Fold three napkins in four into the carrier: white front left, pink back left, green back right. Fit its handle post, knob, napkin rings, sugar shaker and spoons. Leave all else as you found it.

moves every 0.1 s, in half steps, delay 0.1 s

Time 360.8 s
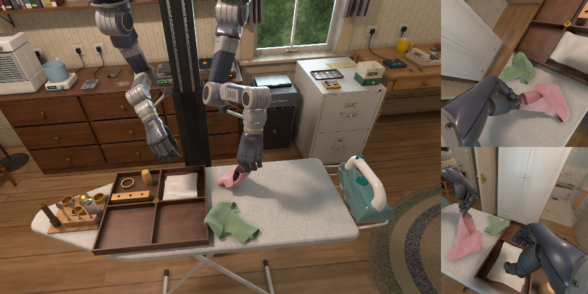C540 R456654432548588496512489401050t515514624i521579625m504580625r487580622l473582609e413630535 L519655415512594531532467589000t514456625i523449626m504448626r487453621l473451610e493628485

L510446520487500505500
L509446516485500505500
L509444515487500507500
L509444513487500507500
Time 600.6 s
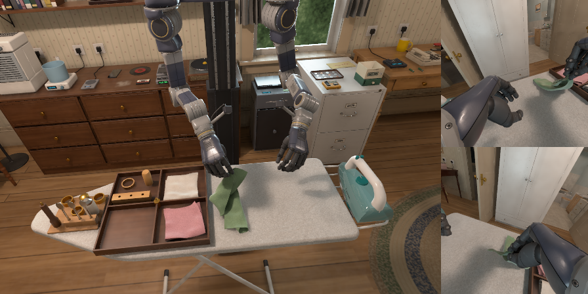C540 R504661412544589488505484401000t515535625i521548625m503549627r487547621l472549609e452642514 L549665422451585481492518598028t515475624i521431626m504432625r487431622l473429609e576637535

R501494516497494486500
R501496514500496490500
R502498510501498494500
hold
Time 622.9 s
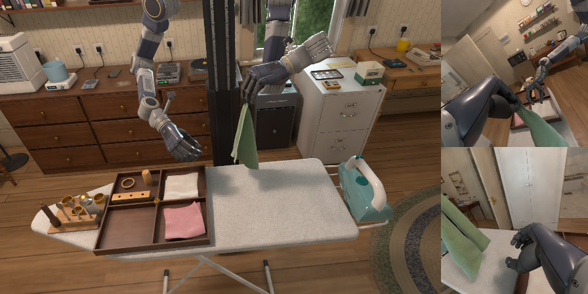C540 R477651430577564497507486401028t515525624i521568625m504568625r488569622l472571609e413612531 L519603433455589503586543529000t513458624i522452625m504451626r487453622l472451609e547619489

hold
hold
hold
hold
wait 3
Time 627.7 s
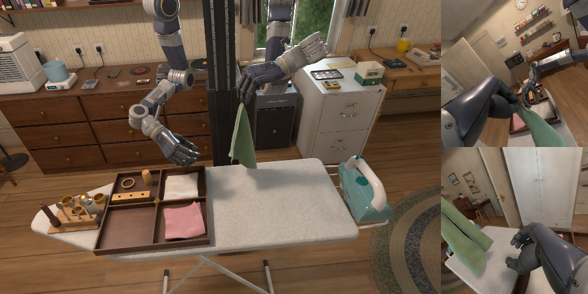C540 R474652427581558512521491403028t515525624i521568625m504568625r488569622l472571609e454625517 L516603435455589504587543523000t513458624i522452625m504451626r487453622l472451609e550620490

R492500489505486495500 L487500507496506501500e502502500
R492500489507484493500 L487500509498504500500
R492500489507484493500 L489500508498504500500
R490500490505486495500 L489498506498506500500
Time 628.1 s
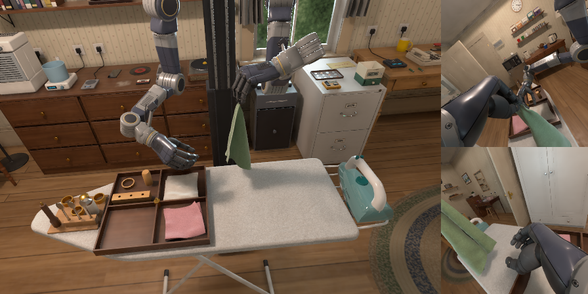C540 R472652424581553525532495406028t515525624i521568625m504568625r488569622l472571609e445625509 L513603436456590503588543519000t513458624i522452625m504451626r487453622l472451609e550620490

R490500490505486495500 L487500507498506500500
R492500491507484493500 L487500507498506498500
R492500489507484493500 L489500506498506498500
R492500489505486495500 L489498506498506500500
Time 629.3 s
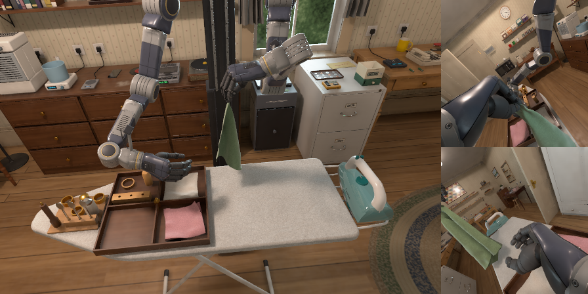C540 R466652417573535558562500422028t515525624i521568625m504568625r488569622l472571609e426615479 L505603438457590505590543505000t513458624i522452625m504451626r487453622l472451609e549620490

L499498504
L501498504
hold
hold
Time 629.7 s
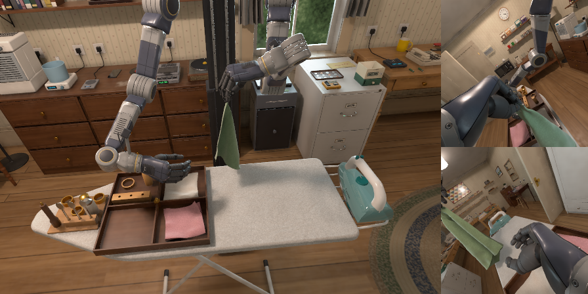C540 R465652417572533561565500424028t515525624i521568625m504568625r488569622l472571609e426613475 L504603439457590505590543504000t513458624i522452625m504451626r487453622l472451609e549620490

hold
hold
hold
hold
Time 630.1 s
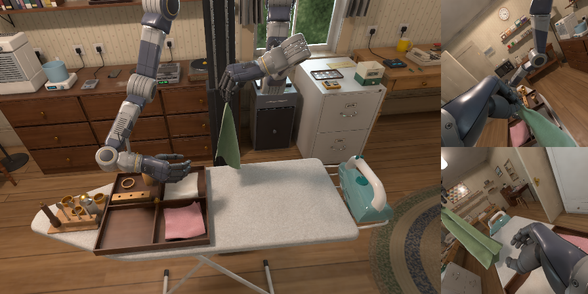C540 R465652417572534561565500424028t515525624i521568625m504568625r488569622l472571609e426613475 L504603439457590505590543504000t513458624i522452625m504451626r487453622l472451609e549620490

hold
hold
hold
hold
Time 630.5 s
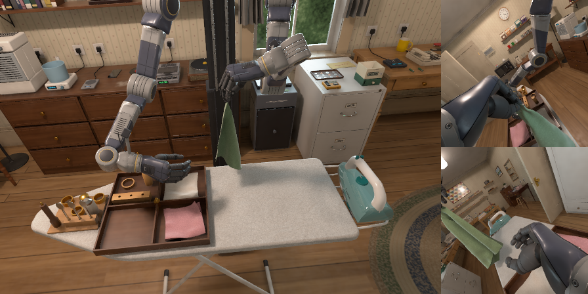C540 R465652417572534561565500424028t515525624i521568625m504568625r488569622l472571609e426613475 L504603439457590505590543504000t513458624i522452625m504451626r487453622l472451609e549620490

hold
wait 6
R503498504 L503498504
hold
hold
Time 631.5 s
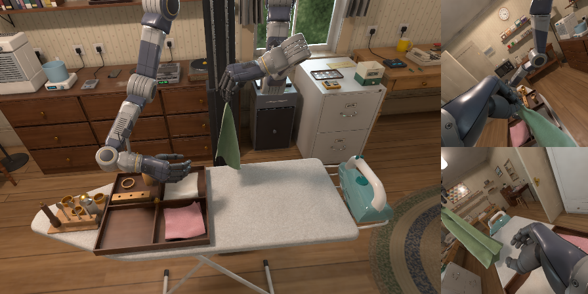C540 R465652417572534561565500424028t515525624i521568625m504568625r488569622l472571609e426613476 L504603439457590505590543504000t513458624i522452625m504451626r487453622l472451609e549620490

hold
hold
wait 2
R507498503500498500500
R511498502500496500500
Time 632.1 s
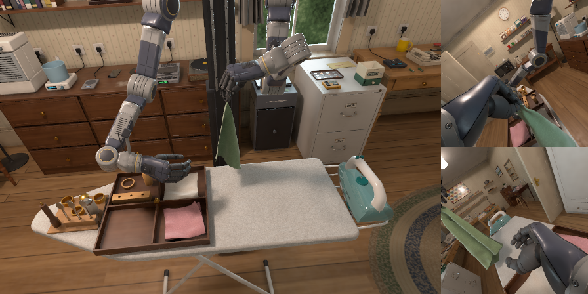C540 R465652417572534561565500424028t515525624i521568625m504568625r488569622l472571609e426613476 L504603439457590505590543504000t513458624i522452625m504451626r487453622l472451609e549620490

R515500501498494500500
R519500502498492500500
R523500502500490500500
R523502502500490500500
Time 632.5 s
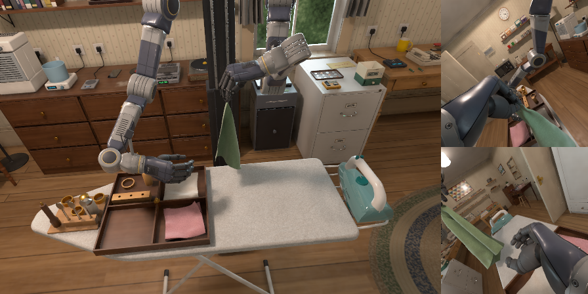C540 R468652417569534564568500427028t515525624i521568625m504568625r488569622l472571609e427612473 L504603439457590505590543504000t513458624i522452625m504451626r487453622l472451609e549620490

R521502502500492500500
R521500504500492500500
R521500504500492500500
R523500504500492500500
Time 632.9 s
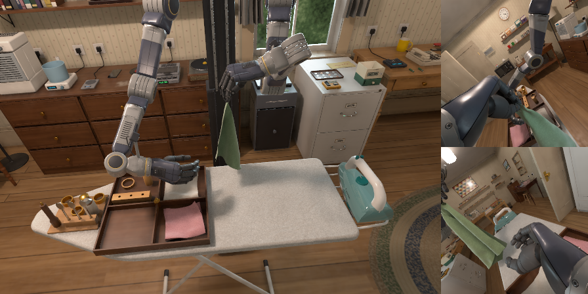C540 R472653417564534569573500432028t515525624i521568625m504568625r488569622l472571609e429610469 L504603439457590505590543504000t513458624i522452625m504451626r487453622l472451609e549620490

R521500502500490500500
R521500502498490500500
R517500503498494500500
R513500504500496500500
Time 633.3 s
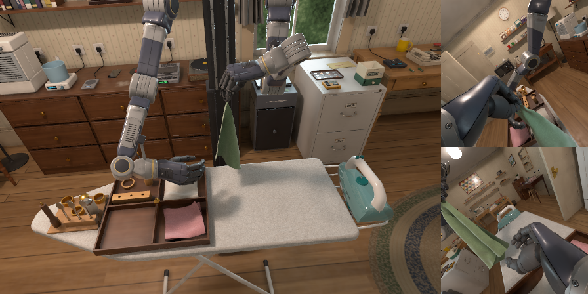C540 R477653417559534573578500437028t515525624i521568625m504568625r488569622l472571609e431607464 L504603439457590505590543504000t513458624i522452625m504451626r487453622l472451609e549620490

hold
hold
hold
hold
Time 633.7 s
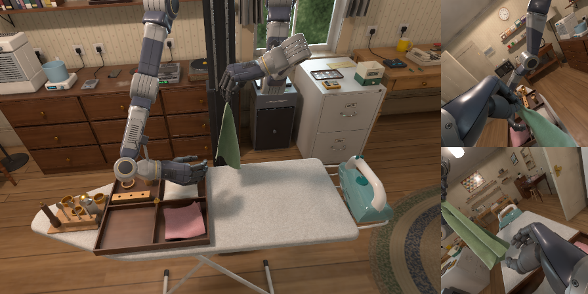C540 R478653417558534574579500439028t515525624i521568625m504568625r488569622l472571609e432606463 L504603439457590505590543504000t513458624i522452625m504451626r487453622l472451609e549620490

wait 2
R503498504502500502500
R505500505505500503500
R509500504507500503500
R511500506509498504500
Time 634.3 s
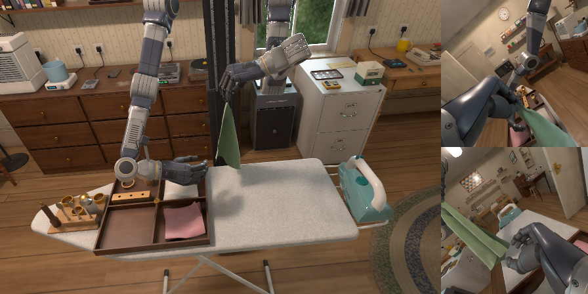C540 R478654417557533575579502439028t515525624i521568625m504568625r488569622l472571609e433607463 L504603439457590505590543504000t513458624i522452625m504451626r487453622l472451609e549620490

R513502506509498504500
R514502507509500504500
R514502507509500504500
R514502509509500504500
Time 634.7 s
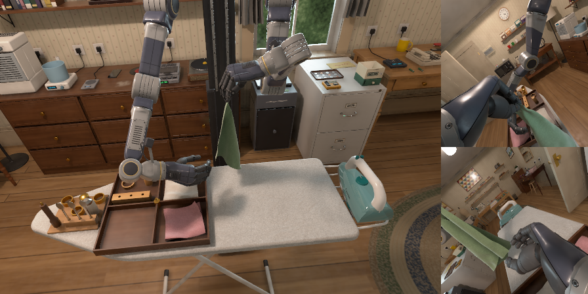C540 R481654418556529578579509440028t515525624i521568625m504568625r488569622l472571609e434606462 L504603439457590505590543504000t513458624i522452625m504451626r487453622l472451609e549620490

R516502509509500504500
R516504511511500504500
R516504511511500504500
R516504511509500504500
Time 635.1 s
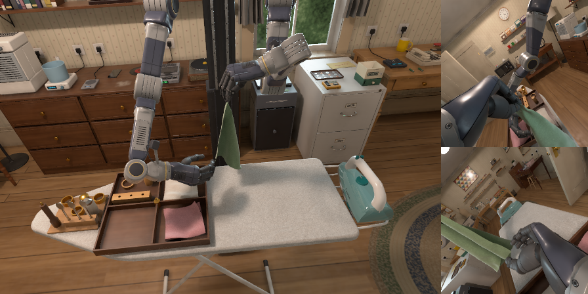C540 R484655420555524580579517441028t515525624i521568625m504568625r488569622l472571609e436606462 L504603439457590505590543504000t513458624i522452625m504451626r487453622l472451609e549620490

R517504515
R516504519502500502500
R515504524
R515504526e494514524
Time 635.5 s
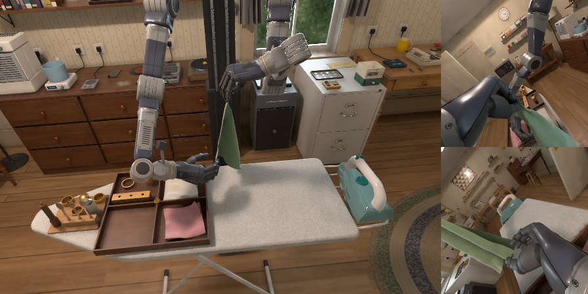C540 R488657423554522581579520442028t515525624i521568625m504568625r488569622l472571609e436609465 L504603439457590505590543504000t513458624i522452625m504451626r487453622l472451609e549620490

R513504524
R510502518
hold
hold
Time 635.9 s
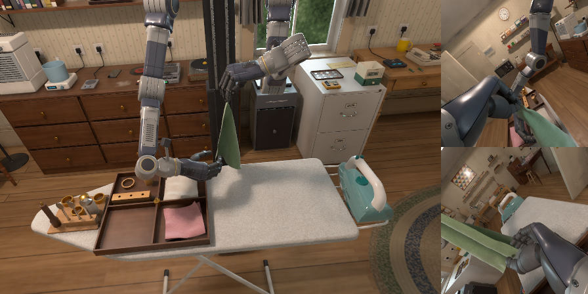C540 R490658427554522581579520442028t515525624i521568625m504568625r488569622l472571609e436612470 L504603439457590505590543504000t513458624i522452625m504451626r487453622l472451609e549620490

R500498502
R501498504
hold
hold
hold
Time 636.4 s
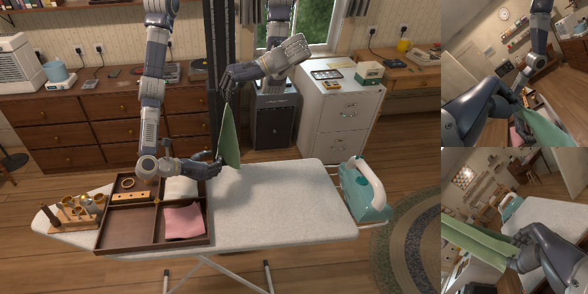C540 R490658427554522581579520442028t515525624i521568625m504568625r488569622l472571609e436612470 L504603439457590505590543504000t513458624i522452625m504451626r487453622l472451609e549620490

R503500504
R505500505
R505500507
R504500507
hold
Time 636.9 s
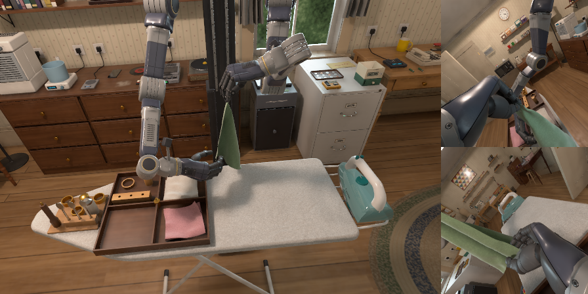C540 R491658428554522581579520442028t515525624i521568625m504568625r488569622l472571609e436613471 L504603439457590505590543504000t513458624i522452625m504451626r487453622l472451609e549620490

R501498504
hold
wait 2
Rt500505500i500497500m500496500r500496500l500496500
Ri500496500m500495500r500495500l500495500
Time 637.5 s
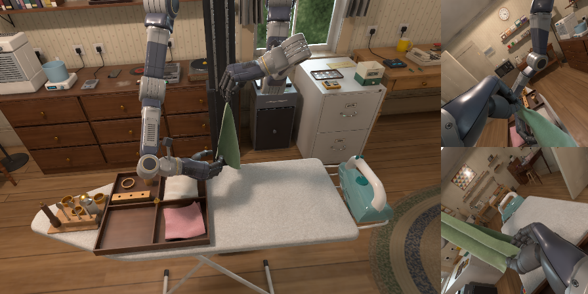C540 R491658428554522581579520442028t515525624i521568625m504568625r488569622l472571609e436613471 L504603439457590505590543504000t513458624i522452625m504451626r487453622l472451609e549620490

Rt500505500m500495500r500495500l500495500
Rt500505500i500496500m500495500r500495500l500495500
Ri500496500m500495500r500495500l500495500
Rt499504500i500496500m500495500r500495500l500495500
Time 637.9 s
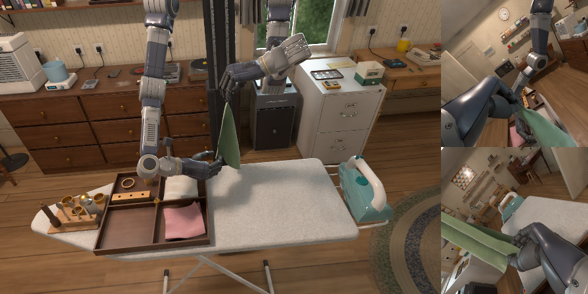C540 R491658428554522581579520442016t516531624i521563625m504562625r488563622l472564609e436613471 L504603439457590505590543504000t513458624i522452625m504451626r487453622l472451609e549620490

Rt499504500i500496500m500495500r500495500l500494500
Rt500505500i500496500m500495500r500495500l500494500
Rt500505500i500496500m500495500r500495500l501494500
Rt500505500i500495500m500495500r500494500l501495500
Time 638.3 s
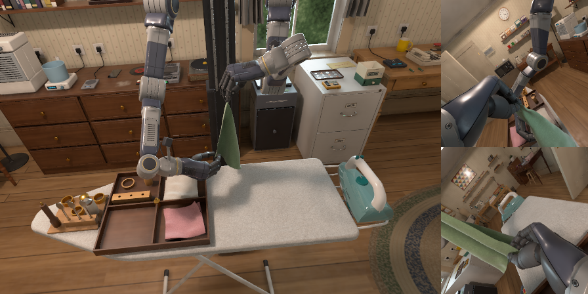C540 R491658428554522581579520442005t515536625i521558625m504556625r488556622l472557609e436613471 L504603439457590505590543504000t513458624i522452625m504451626r487453622l472451609e549620490

Rt500505500i500495500m500495500r500494500l500494500
Rt500505500i500495500m500495500r500494500l500495500
Rt500506500i500495500m500495500r500495500l500496500
Ri500494499
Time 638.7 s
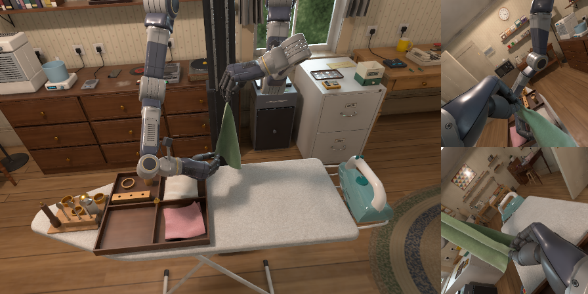C540 R491658428554522581579520442000t515540625i521554626m504551626r487549622l472551609e436613471 L504603439457590505590543504000t513458624i522452625m504451626r487453622l472451609e549620490

Rt500507499i500493498m500496499
Rt500510497m500496498
Rt501518494i499489496m501494497
Rt502524491i498487495m501492496
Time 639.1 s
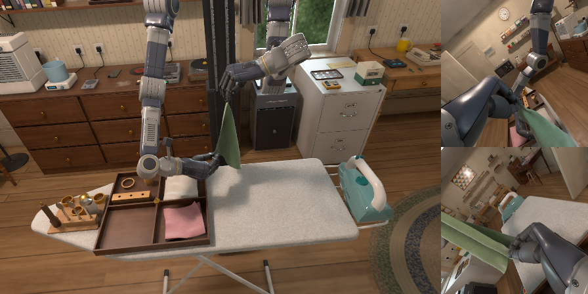C540 R491658428554522581579520442000t515541626i522552626m503549626r488547622l472549609e436613471 L504603439457590505590543504000t513458624i522452625m504451626r487453622l472451609e549620490

hold
hold
Ri499487495
hold
hold
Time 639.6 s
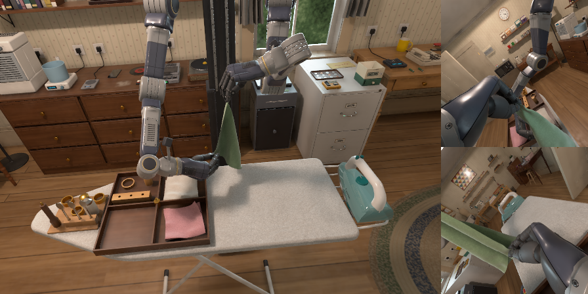C540 R491658428554522581579520442000t515542626i521552626m504549626r488547622l472549609e436613471 L504603439457590505590543504000t513458624i522452625m504451626r487453622l472451609e549620490

hold
Ri499487495
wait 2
R500496500498502500500 L505500505
R498492498495504503500 L511500506
R495488497491508506500 L517500505500498500500
R493486495489510508500 L522500506498496500500
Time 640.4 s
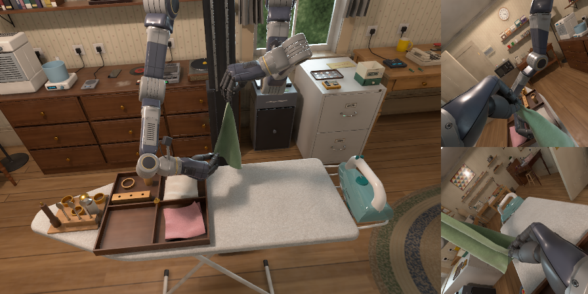C540 R491657427555524580578520440000t515542626i521552626m504548626r488547622l472549609e435614473 L505603439457590505590543504000t513458624i522452625m504451626r487453622l472451609e549620490

R493486495487510509500 L524500507498496502500
R493484495487510509500 L524500507500496502500
R493484495487510509500 L524500507500496500500e513504506
R493484495487510509500 L524502506498496500500e518504507
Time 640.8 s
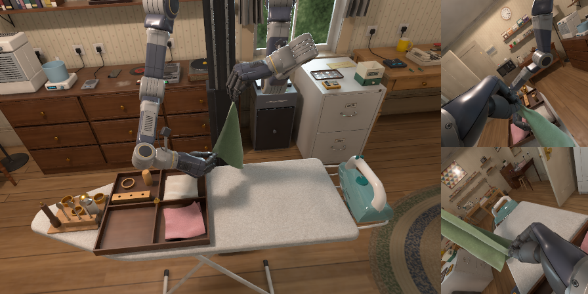C540 R489655425559535573572519433000t515542626i521552626m504548626r488547622l472549609e433617480 L510604440456590503590544507000t513458624i522452625m504451626r487453622l472451609e550621492

R493484497489510508500 L521502504
R494484499487510509500 L522502506498498500500
R492484500487510509500 L523504504498496500500
R491482498487510509500 L523504504500496502500
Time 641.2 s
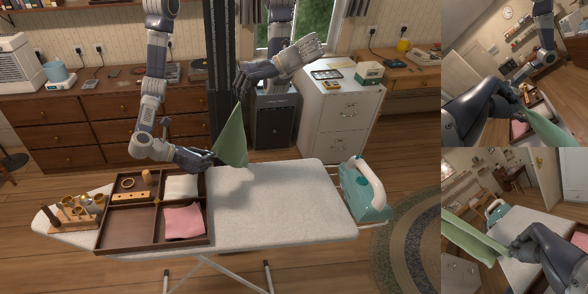C540 R488652424562545564565517426000t515542626i521552626m504548626r488547622l472549609e433620487 L515604440456590501589544508000t513458624i522452625m504451626r487453622l472451609e553621494

R494482499487510509500 L523504504500496502500
R494482499489510508500 L523506502498496500500
R494480499489510508500 L523506502498496500500
R494480501487510509500 L523506502
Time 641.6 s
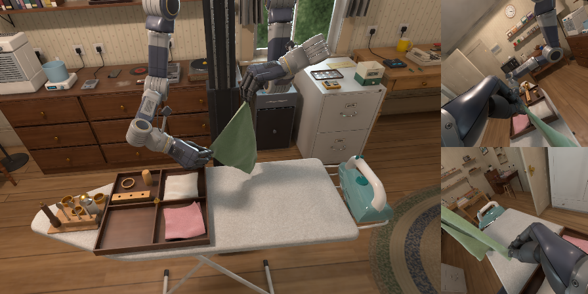C540 R486649423563555555558514419000t515542626i521552626m504548626r488547622l472549609e435622492 L520605440455589499589545511000t513458624i522452625m504451626r487453622l472451609e554622496

R495480503487510509500 L522506500498496500500
R495480503488510511500 L522506498498496500500
R497480505488510511500 L520506498500496500500
R495480503487510509500 L520508498500496500500
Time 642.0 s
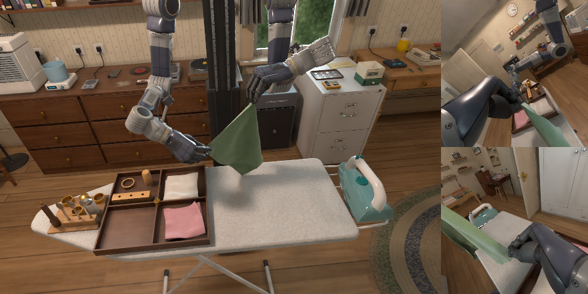C540 R485645422563564544550510414000t515542626i521552626m504548626r488547622l472549609e437623498 L524607440454589496588546513000t513458624i522452625m504451626r487453622l472451609e554622497

R495480503487510509500 L522510498498496500500
R497478505487510509500 L522510498498496502500
R497478505487510509500 L520508498
R497478505489510508500 L520508496498496500500
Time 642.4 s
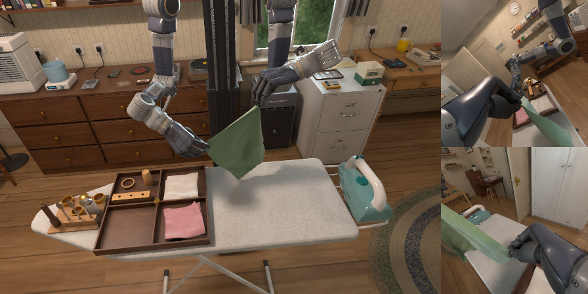C540 R484641422561572532543504410000t515542626i521552626m504548626r488547622l472549609e441625503 L529609439453588495587547515000t513458624i522452625m504451626r487453622l472451609e555623498

R499478506489510508500 L519508494
R499478506487508509500 L518508497498496500500
R500478508487508509500 L518508497498496500500
R500478508487510509500 L517510495500496500500
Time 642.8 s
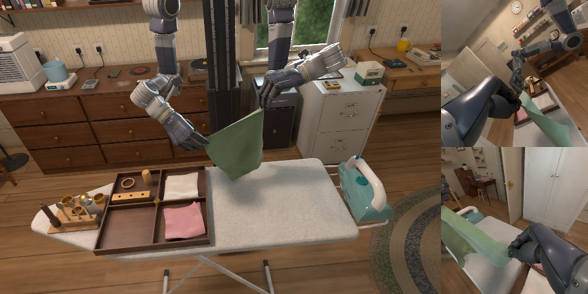C540 R483636422558578521536498407000t515542626i521552626m504548626r488547622l472549609e444625508 L533611437453588493586548517000t513458624i522452625m504450627r487453622l472451609e556623498

R500478508487510509500 L517510495500496500500
R500478508487510509500 L517510495498496500500
R500478508487510509500 L515510493498496500500
R500478508487510509500 L513510493498496500500
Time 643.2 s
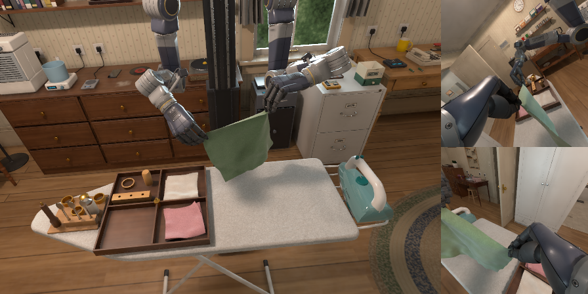C540 R483632423554584509529491405000t515542626i521552626m504548626r488547622l472549609e448625513 L536614436453588491586548519000t513458624i522452625m504450627r487453622l472451609e556623499

R502476508487510509500 L513510493498496500500
R502476508487510509500 L515510493500496500500
R502476508487510509500 L515510491500494500500
R504478509487510509500 L513512491498494500500
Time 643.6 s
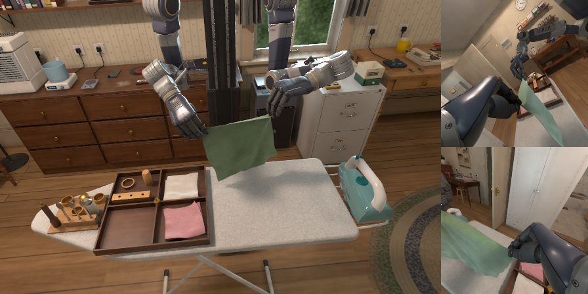C540 R483627424549587496522484404000t515542626i522552626m504548626r488547622l472549609e452625518 L539617433452587489585549521000t513458624i522452625m504449627r487453622l472451609e556623499

R504476509487510509500 L513512491498496500500
R504476509487510509500 L513512491498496500500
R504482509491508508500 L511510492
R502486508493506505500m501494497 L507506495500496500500
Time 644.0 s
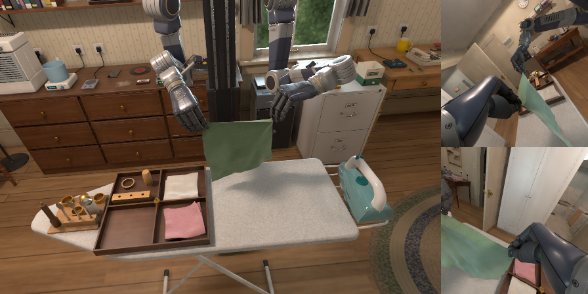C540 R485622425542589484516476404000t515542626i522552626m504548626r488547622l472549609e455624524 L542619431452587487584550523000t513458624i522452625m504449627r487453622l472451609e557623499

R499492504 L504502497
L502500502
hold
hold
